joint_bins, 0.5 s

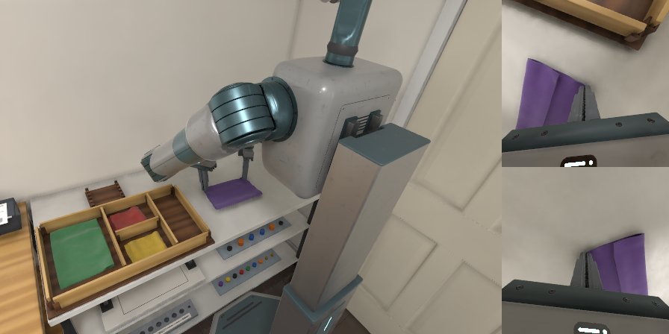R joints 57 33 -94 79 75 -66 -11, 558 -206 10, -14 8 -99, -86 49 16, 3. L joints 47 11 -72 67 57 -81 -10, 574 18 11, -13 -8 -99, 87 47 -15, 2. Torso joints 927. Base. Camera -319 550 855, 62 -56 -56, -60 -79 12

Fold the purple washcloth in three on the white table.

130 128 133 123 144 120 112 0 130 129 134 125 141 122 118 0 128 128 128 128
